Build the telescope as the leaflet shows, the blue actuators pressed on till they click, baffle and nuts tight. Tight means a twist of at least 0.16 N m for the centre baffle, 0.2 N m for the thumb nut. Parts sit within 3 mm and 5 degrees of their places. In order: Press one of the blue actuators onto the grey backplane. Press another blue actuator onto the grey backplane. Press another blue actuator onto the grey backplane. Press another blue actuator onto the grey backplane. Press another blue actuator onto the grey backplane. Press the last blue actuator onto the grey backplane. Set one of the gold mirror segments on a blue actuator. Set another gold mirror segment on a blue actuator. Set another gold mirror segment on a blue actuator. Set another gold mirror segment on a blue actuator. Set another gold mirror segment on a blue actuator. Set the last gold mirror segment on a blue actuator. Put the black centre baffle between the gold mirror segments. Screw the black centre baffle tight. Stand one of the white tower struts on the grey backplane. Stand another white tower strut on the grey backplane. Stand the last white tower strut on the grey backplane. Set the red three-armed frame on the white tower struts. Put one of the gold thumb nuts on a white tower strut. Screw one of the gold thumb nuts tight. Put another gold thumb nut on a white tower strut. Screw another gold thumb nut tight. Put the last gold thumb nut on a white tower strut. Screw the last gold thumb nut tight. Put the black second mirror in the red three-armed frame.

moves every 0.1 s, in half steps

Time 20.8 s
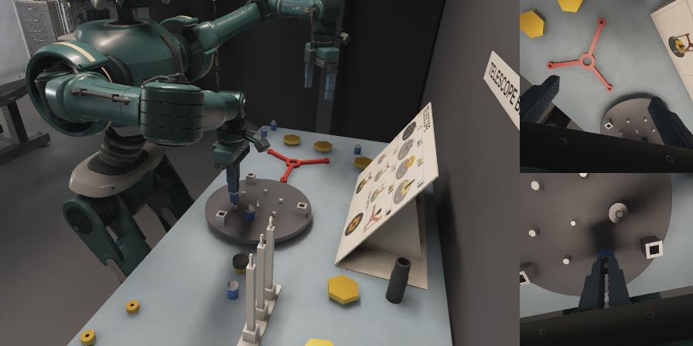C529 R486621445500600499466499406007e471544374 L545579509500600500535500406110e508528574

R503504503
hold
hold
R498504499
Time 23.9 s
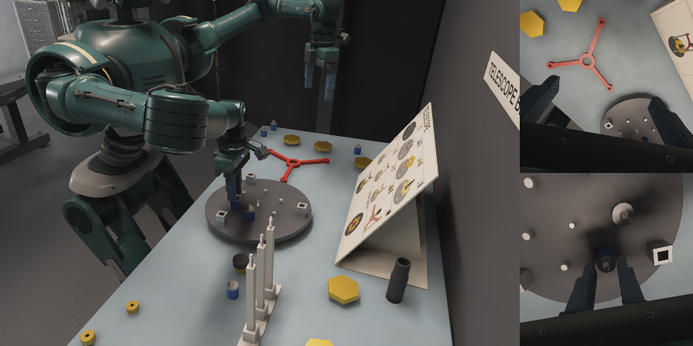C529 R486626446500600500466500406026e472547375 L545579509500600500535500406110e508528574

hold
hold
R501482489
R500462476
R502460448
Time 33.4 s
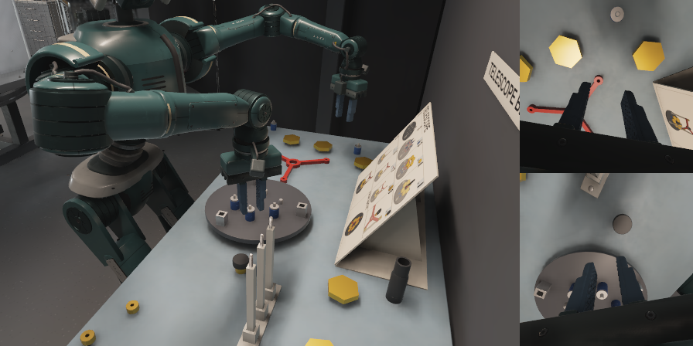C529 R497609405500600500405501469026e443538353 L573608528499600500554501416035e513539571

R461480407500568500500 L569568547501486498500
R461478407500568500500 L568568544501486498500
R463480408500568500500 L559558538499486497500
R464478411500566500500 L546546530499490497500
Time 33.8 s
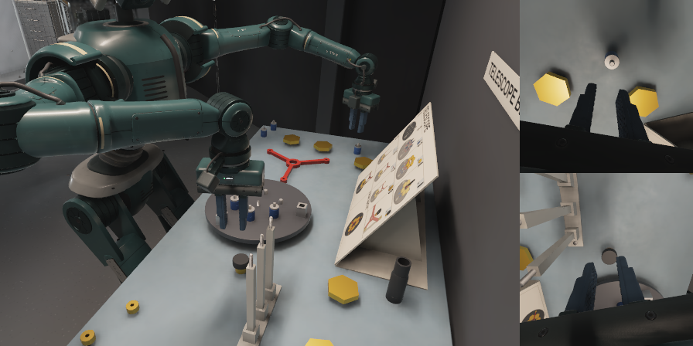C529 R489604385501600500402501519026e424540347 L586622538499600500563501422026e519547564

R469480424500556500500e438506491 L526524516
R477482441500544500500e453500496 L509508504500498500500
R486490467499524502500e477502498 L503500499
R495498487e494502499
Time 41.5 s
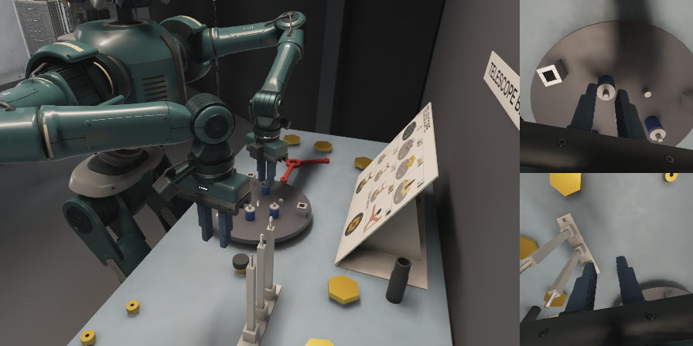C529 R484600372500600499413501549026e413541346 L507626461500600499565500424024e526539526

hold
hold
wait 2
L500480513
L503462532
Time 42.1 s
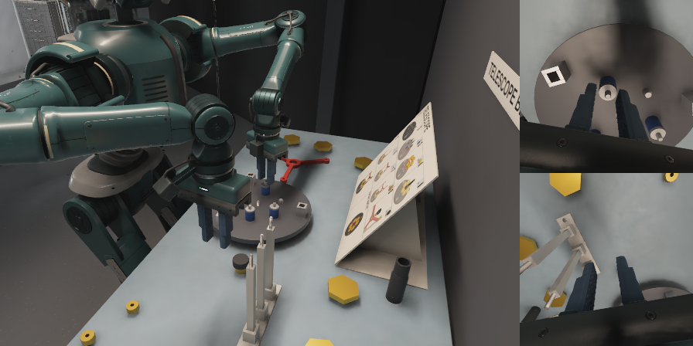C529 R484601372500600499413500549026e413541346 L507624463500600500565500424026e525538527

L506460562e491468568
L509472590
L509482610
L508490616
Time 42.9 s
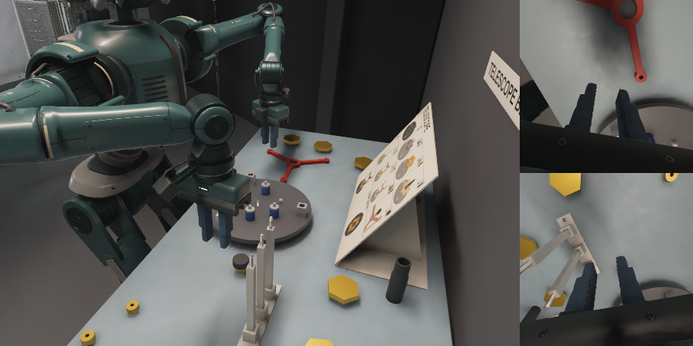C529 R484601372500600500413500549026e413541346 L511618506500600499565499424026e511537574

L509508619502500501500e399568623
L509510619
L508510616
L510510617
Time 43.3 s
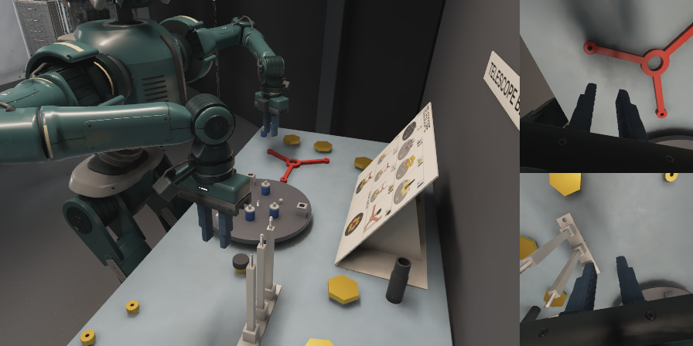C529 R484601372500600500413500549026e413541346 L512620530500600499565499424026e488550597

L510512617
L510512617e382554536
L509514619502500501500
L510514617
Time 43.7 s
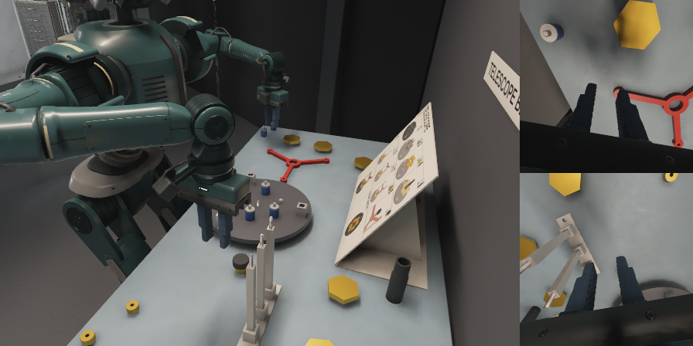C529 R484601372500600499413500549026e413541346 L514623554500600499565499424026e463561606

L510512617
L512510618e434524500
L512508618
L513508616500500500500
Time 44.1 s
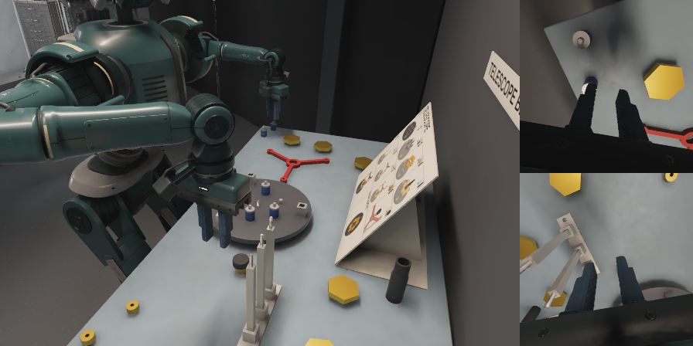C529 R484600372500600499413501549026e413541346 L517625579500600500565500424026e448566606

L511506600e478502499
L510502579e487506499
L505500546
L503500517
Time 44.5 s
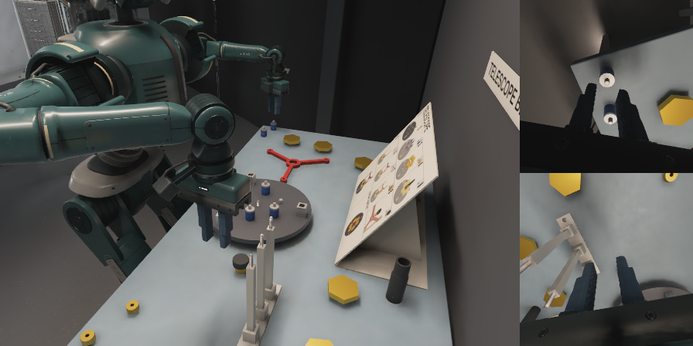C529 R484601372500600499413500549026e413541346 L518625593500600499565500424026e445567606

hold
hold
L499522497501500498489
L500542496
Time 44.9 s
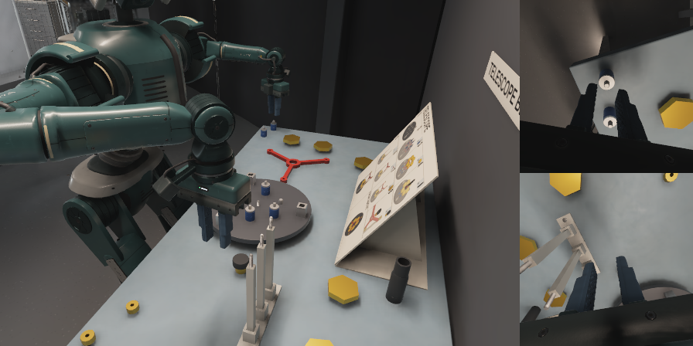C529 R484601372500600499413500549026e413541346 L518628592500600500565500424020e445567606

L499550497
L501544498e509502500
L500528500e503506499
L502510501500500500500
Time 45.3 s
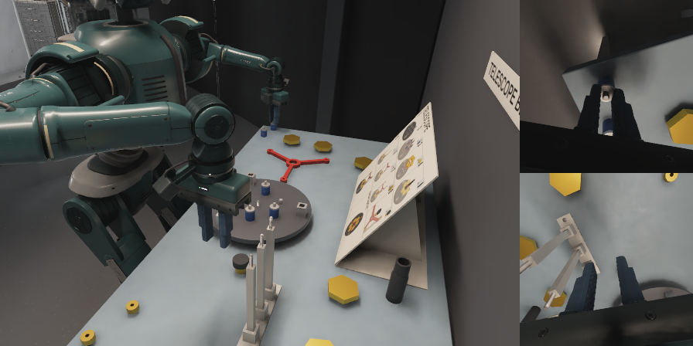C529 R484600372500600499413501549026e413541346 L518636592500600500565500424015e446567606

hold
L500502500500500500485
hold
hold
hold
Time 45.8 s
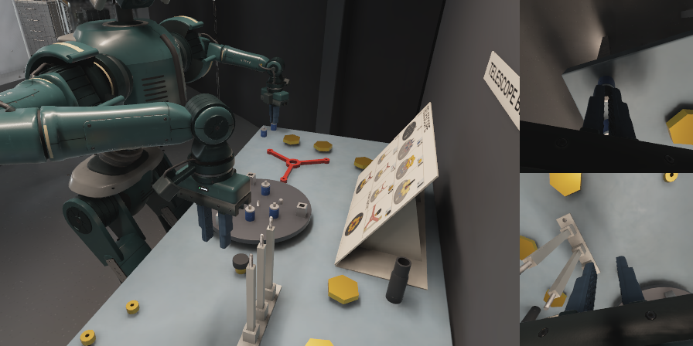C529 R484601372500600499413500549026e413541346 L518636592500600500565500424007e446567606

hold
hold
L499476493
L500454480
L501446454e506498501
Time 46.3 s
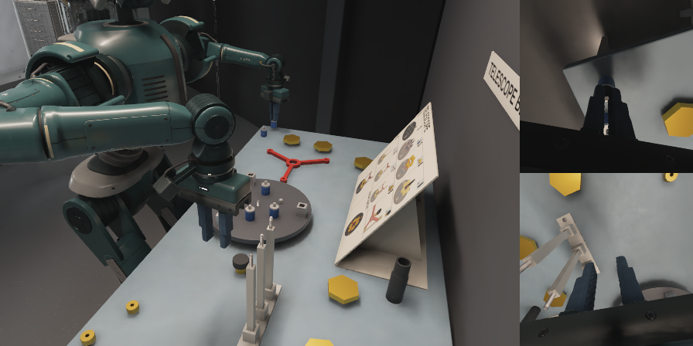C529 R484601372500600499413500549026e413541346 L518631590501600500565500424007e445566606

L501450426e522496501
L501460406e535496501
L499470396e546490501
L497478393e555486499
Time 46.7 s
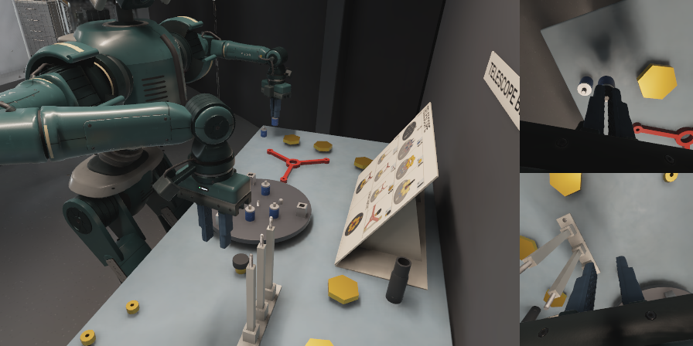C529 R484601372500600499413500549026e413541346 L518622572501600500565500424007e452565607

L492482393
L492484393500500500500
L490486392
L488486391
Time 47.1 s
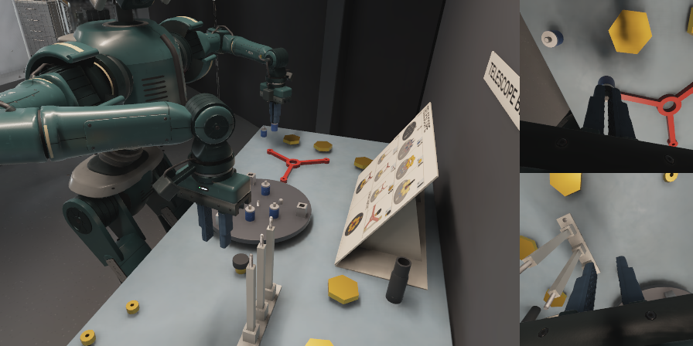C529 R484600372500600499413501549026e413541346 L517619549501600501565500424007e467559605

L484486391
L481486392
L481486392e607450444
L480488391e609444431
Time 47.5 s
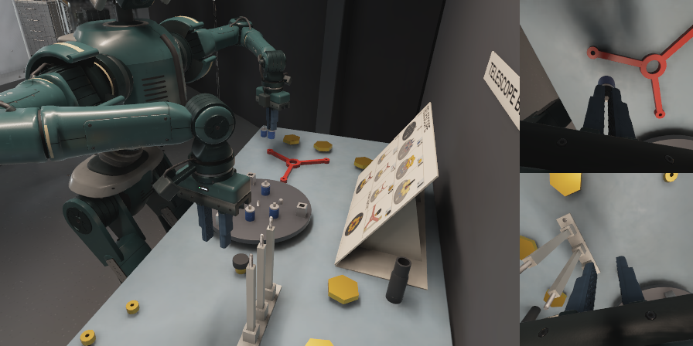C529 R484600372500600499413500549026e413541346 L513616527500600501565500424007e489550597

L475488392500500500500e607446415
L474488393e598454402
L472488393e589458393
L470492394e577466386
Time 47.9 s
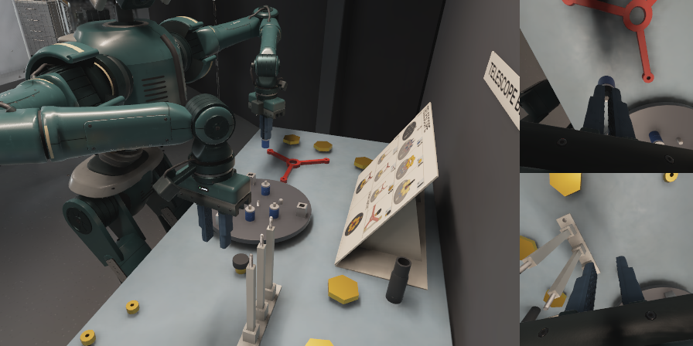C529 R484601372500600499413500549026e413542346 L507614504500600501565501424007e510539576

L468494393e567474379
L466498392e556482374
L465504394e543490372
L463512395
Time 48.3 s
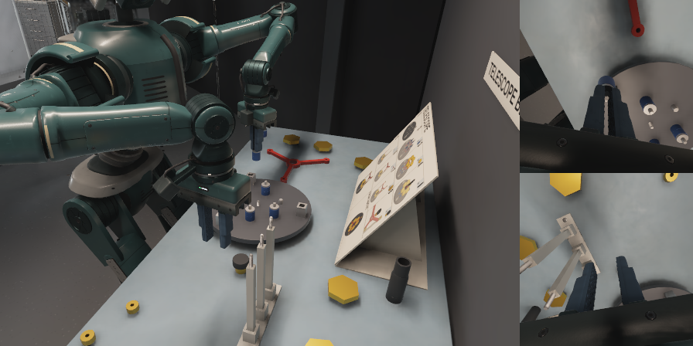C529 R484601372500600499413501549026e413541346 L500614482500600501565501424007e522535549

L465520398498500499500
L471530405
L478536415
L486530439
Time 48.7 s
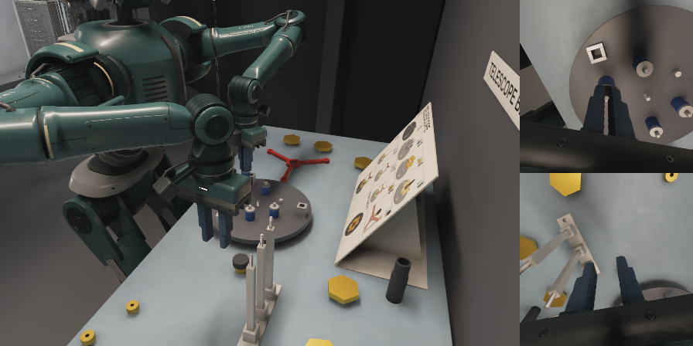C529 R484601372500600499413500549026e413541346 L493619463500600501565501424007e525539525

L494520464
L500510487
hold
hold
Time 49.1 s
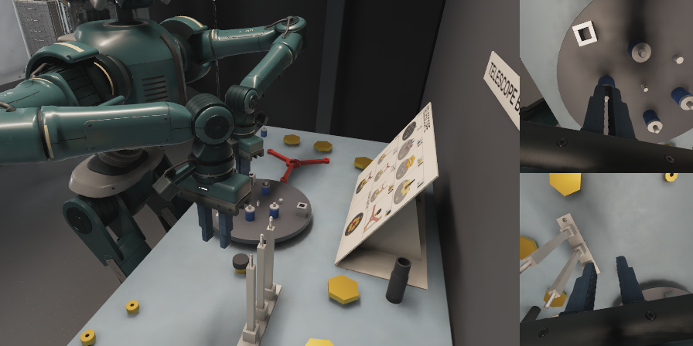C529 R484601372500600499413500549026e413541346 L492622458500600500565500424007e525541520

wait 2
L501502498
L501504498
L500512500
L500518500
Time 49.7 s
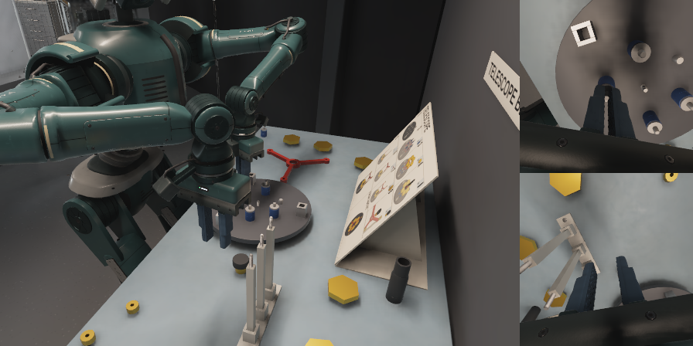C529 R484601372500600499413500549026e413541346 L492623458500600500565500424007e525542519

L500522500
L500522500e502506496
hold
L500504500
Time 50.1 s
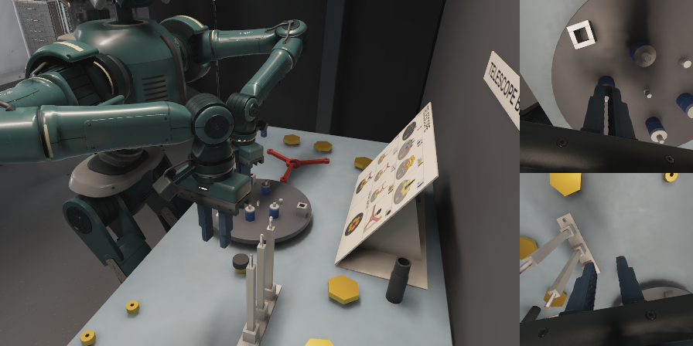C529 R484600372500600499413501549026e413541345 L492627458500600500565500424007e525543518

hold
hold
L500510500
L500518500
L502524501
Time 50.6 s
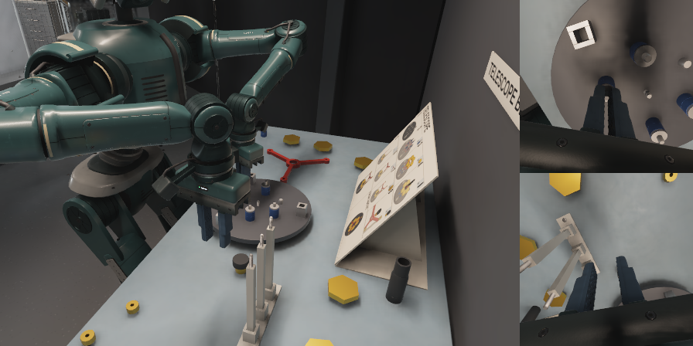C529 R484600373500600499413501549026e413541346 L492627458500600500565500424007e525543518

L500528500
hold
hold
L500520500
L500512500
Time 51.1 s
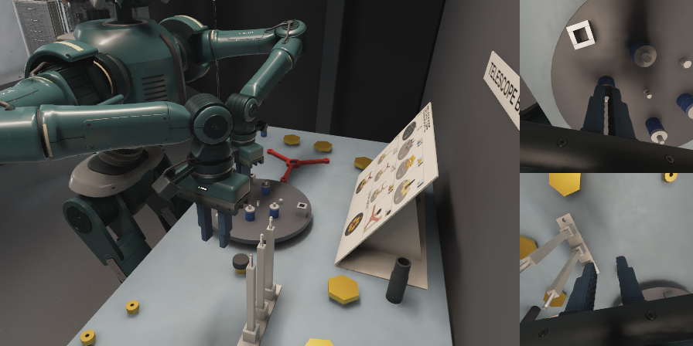C529 R484601373500600499413501549026e413541346 L492627458500600500565500424007e525543518

L500502500
L500496500
L500494500
hold
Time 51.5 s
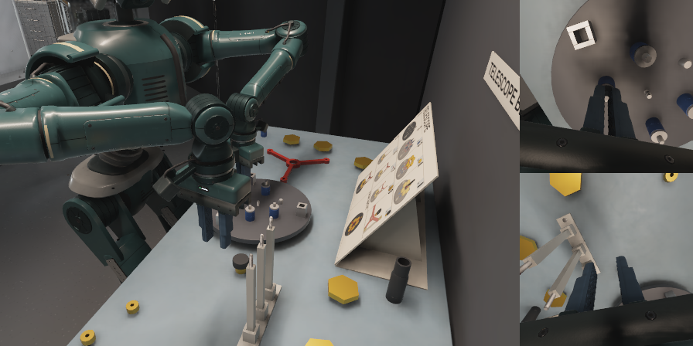C529 R484601372500600499413500549026e413541345 L492627458500600500565500424007e526544519

hold
L500494500500500500519
hold
hold
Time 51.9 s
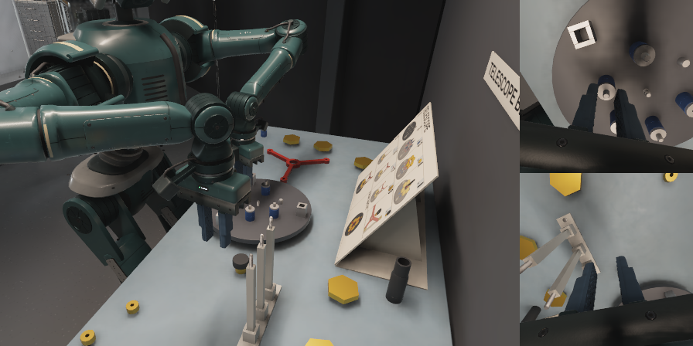C529 R484600372500600499413501549026e413541345 L492626458500600500565500424022e525543519

hold
hold
hold
L505482513
L513464530
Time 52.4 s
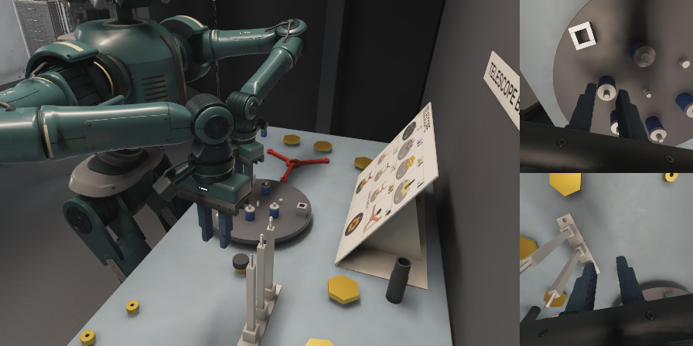C529 R484601372500600499413500549026e413541345 L492625459500600500565500424026e526542520

L523462561
L531474589
L536484603e488486622
L538490608e475488630
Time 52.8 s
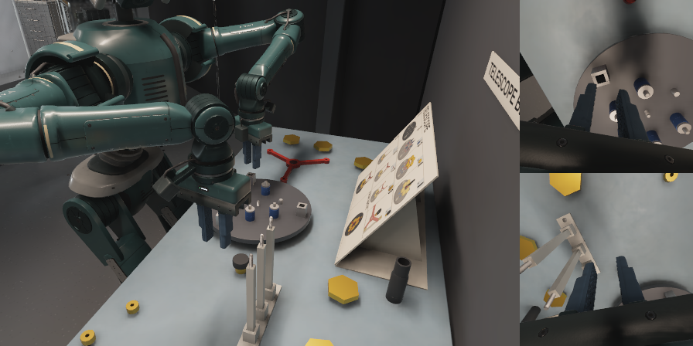C529 R484601372500600499413500549026e413541346 L499619475500600500565500424026e525538541

L536496609e465498634
L534502613e452508632
L531506614e440516631
L528508612e426524627
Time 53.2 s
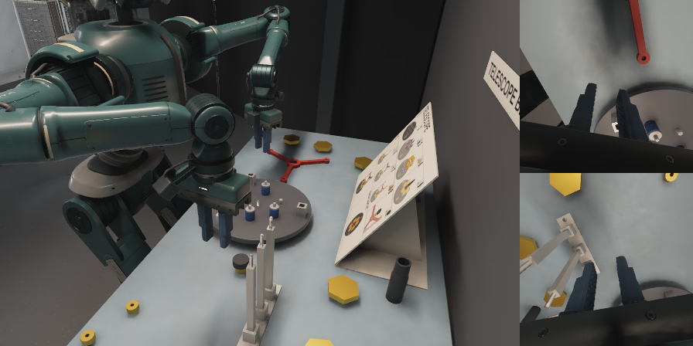C529 R484600372500600499413500549026e413541346 L506619498500600499565499424026e515539569

L523510612
L520512615
L515514615502500501500
L511514615
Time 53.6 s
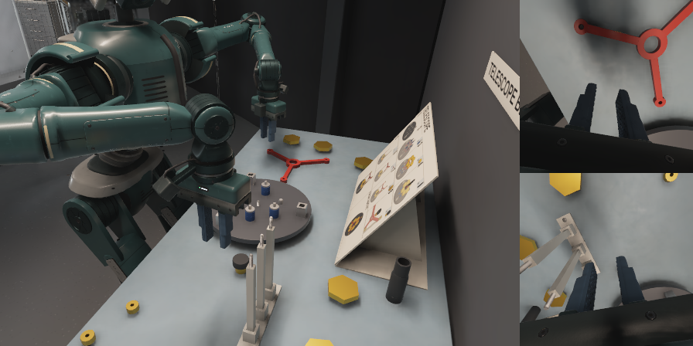C529 R484601372500600499413500549026e413541346 L510621522500600499565499424026e494548593

L506512615
L502512615500500500500
L499512616
L497512617
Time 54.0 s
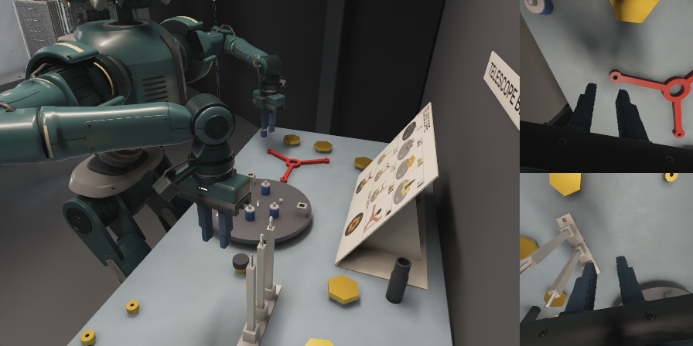C529 R484600372500600499413500549026e413541346 L511623546500600499565499424026e465560606

L495510617
L494508614
L494506599e429514496
L494504581e448514494
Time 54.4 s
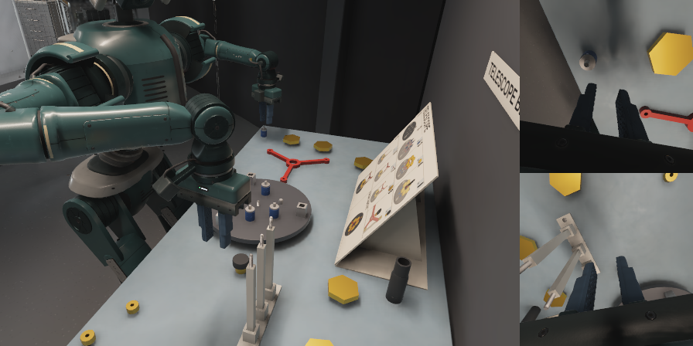C529 R484600372500600499413500549026e413541346 L509625569500600500565499424026e444565606

L497502545
L499500517
hold
hold
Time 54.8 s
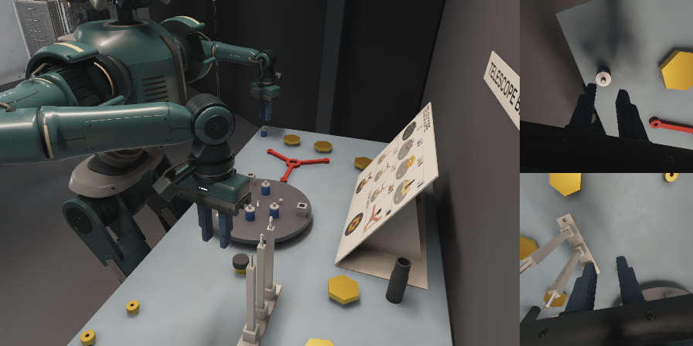C529 R484601372500600499413500549026e413541346 L509625575500600500565500424026e441566606

L498522504500500500489
L497544505
L497552505
L499544502e506500501
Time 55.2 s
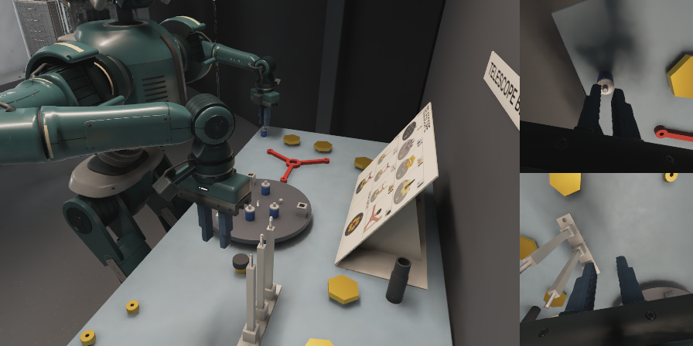C529 R484601372500600499413500549026e413541346 L508632576500600500565500424015e441565606

L499528502e503506499
hold
L500502500500500500485
hold
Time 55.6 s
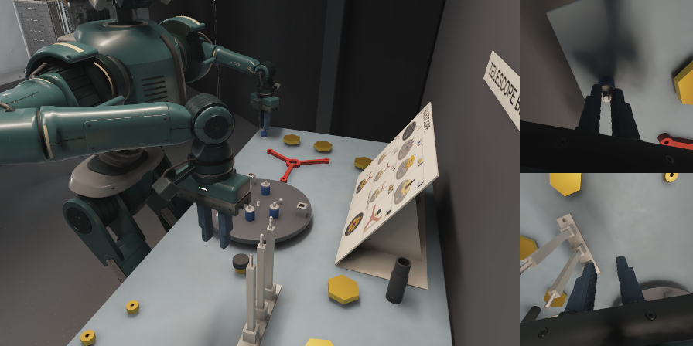C529 R484601372500600499413501549026e413541346 L508636576500600500565500424009e441566606

hold
hold
hold
hold
L500482491
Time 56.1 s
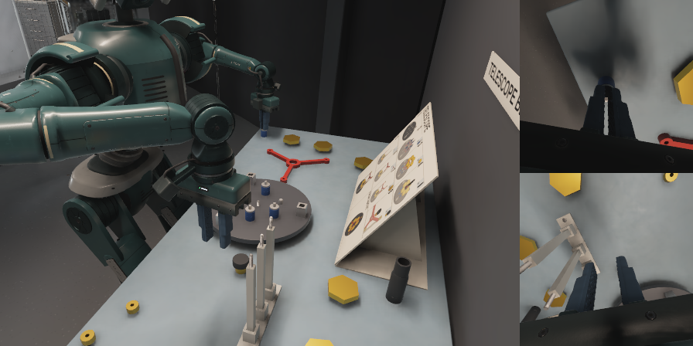C529 R484601372500600499413500549026e413541346 L508636576500600500565500424007e441566606

L500462476
L502456448
L505464423e547496504
L506474406e572494500
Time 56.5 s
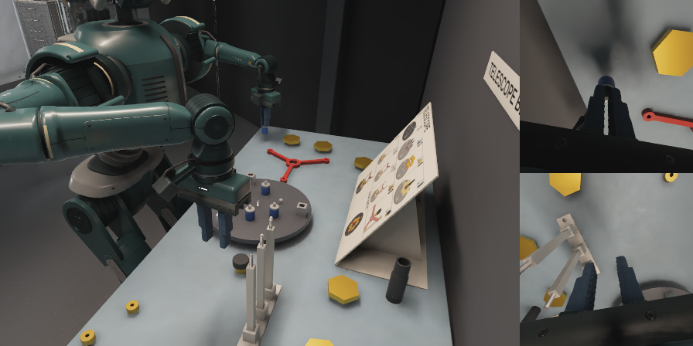C529 R484601372500600499413500549026e413541346 L509627564500600500565500424007e446564607

L506480397e589484499
L507484393500500500500
L509486390
L509490390
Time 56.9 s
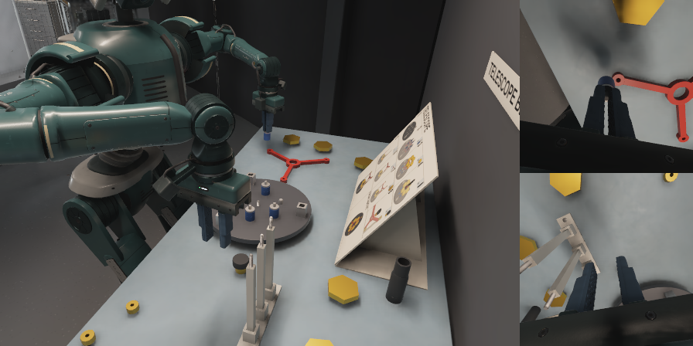C529 R484600372500600499413501549026e413541346 L510624541500600501565500424007e468559605

L511490390
L513490391
L513490390
L513492390
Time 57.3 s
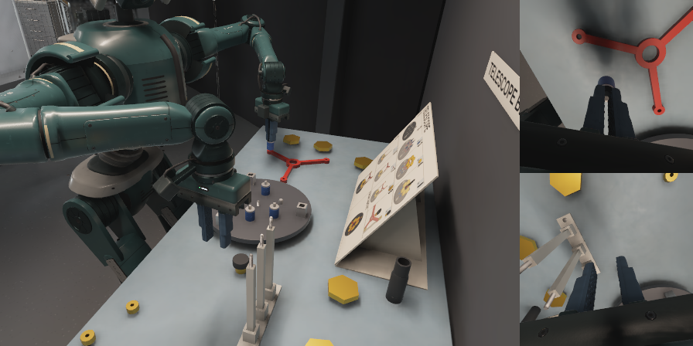C529 R484601372500600499413501549026e413541346 L513622518500600500564500424007e496548592

L514492392
L514492392
L515490390
L515490390
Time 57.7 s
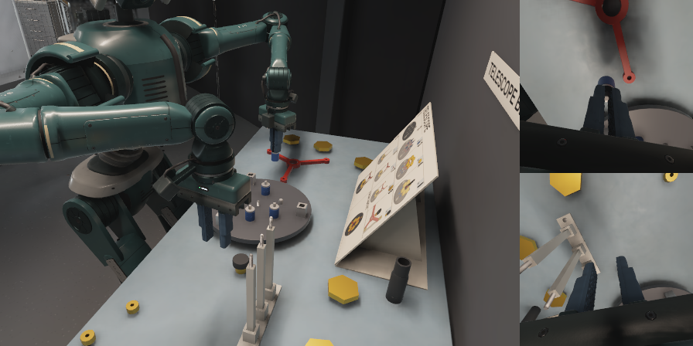C529 R484601372500600499413500549026e413541346 L515621496500600500565500424007e515543570

L515492390
L513494390e542490385
L511496390
L508498391
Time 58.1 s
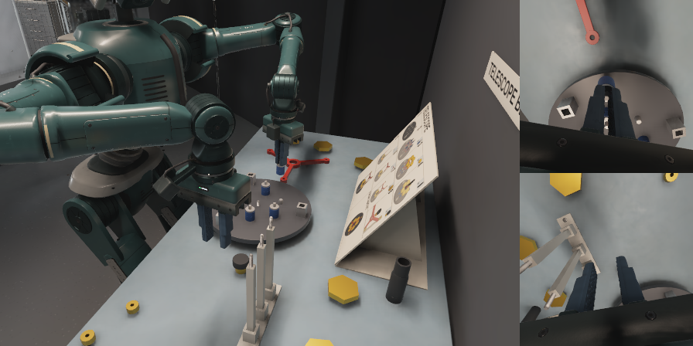C529 R484600372500600499413501549026e413541346 L518620475500600500565500424007e524542547

L504502392
L499506398
L494510409
L494508436
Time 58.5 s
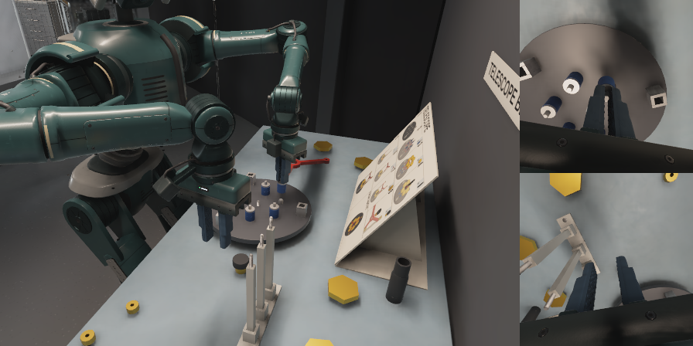C529 R484601372500600499413500549026e413541346 L517621454499600500565500424007e526544525

L495506463
L498504486
hold
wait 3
L502502501
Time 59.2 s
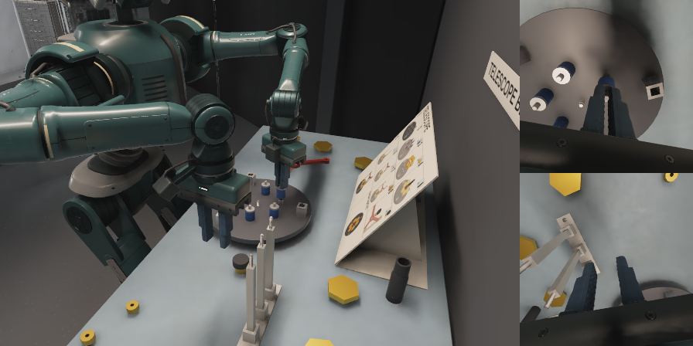C529 R484601372500600499413500549026e413541345 L517622449500600500565500424007e526545521

L502506501
L502514501
L500520500
L500522500501500498500
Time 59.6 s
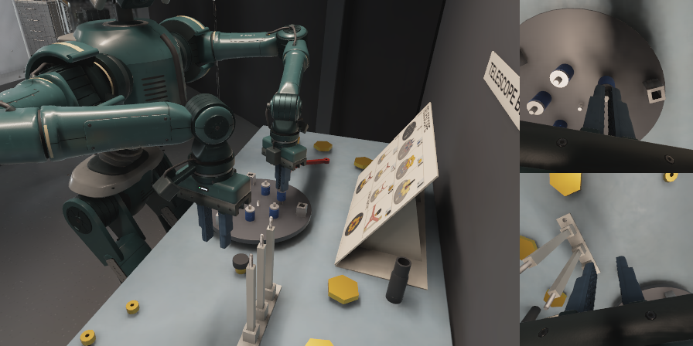C529 R484601372500600499413500549026e413541346 L517624449500600500565500424007e526547520

L500520500
L500512500e499500493
hold
L500502500
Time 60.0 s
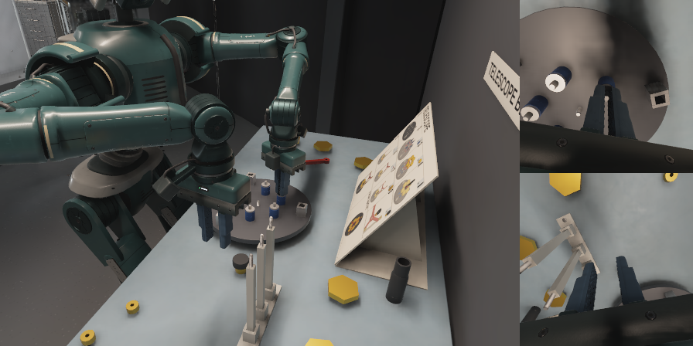C529 R484601372500600499413500549026e413542346 L517627449501600500565500424007e526547519

hold
L500504500
L500510500
L500516500
L500522500
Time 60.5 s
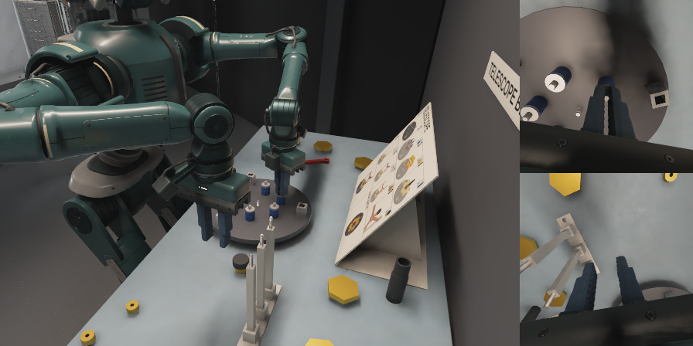C529 R484600373500600499413501549026e413541346 L517627449501600500565499424007e526547519

L502528501
L502528501
L502526501
L502520501
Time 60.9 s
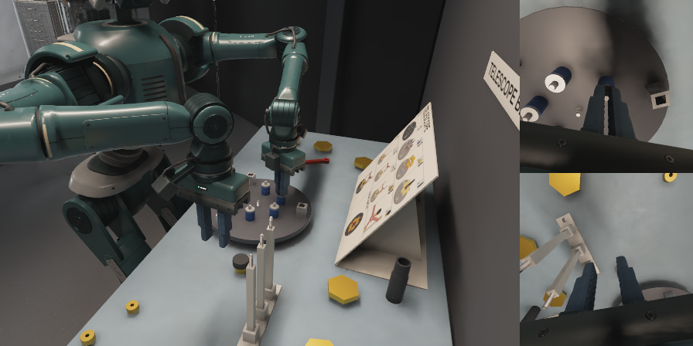C529 R484600373500600499413501549026e413541346 L517627449501600500565500424007e526548519

L500510500
L500502500
L500494500
L500492500
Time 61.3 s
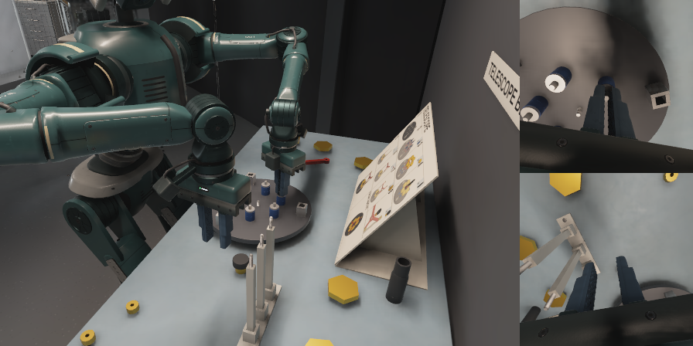C529 R484601372500600499413500549026e413542346 L517627449500600500565500424007e526548520

hold
hold
L500492500500500500519
hold
hold
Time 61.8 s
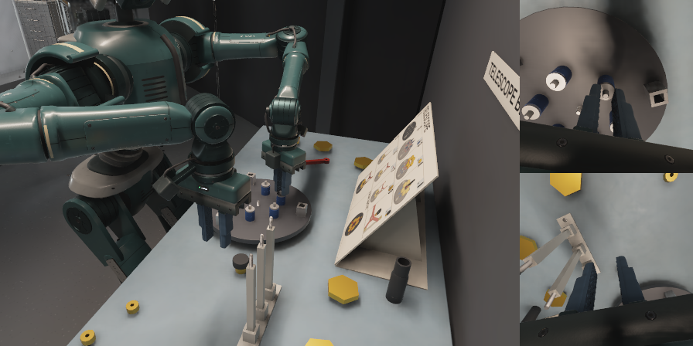C529 R484600372500600499413501549026e413541346 L517626449500600500565499424015e526547520

L500502500
hold
hold
hold
hold
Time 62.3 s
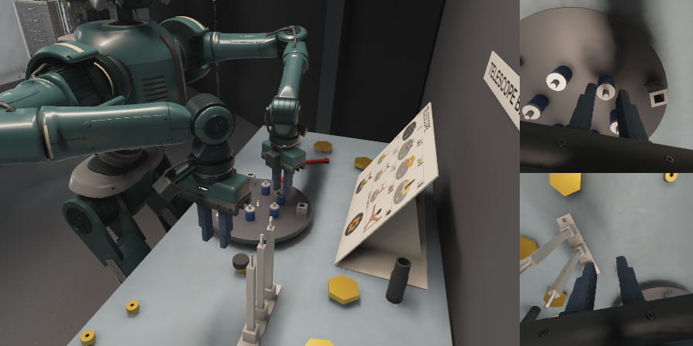C529 R484601372500600499413500549026e413541346 L517626449500600500565500424026e526547520

L507482508500498500540
L518466517500494500540
L540464538500490500540
L555476556500488500540
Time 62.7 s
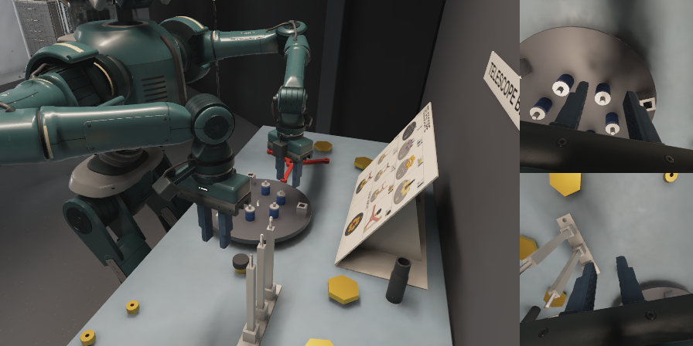C529 R484601372500600499413500549026e413541346 L523620455500600500568500427049e526544525

L568488573500486500534
L571494579500484500500
L573500580500484500500e492498574
L573502580500484500500e490498564
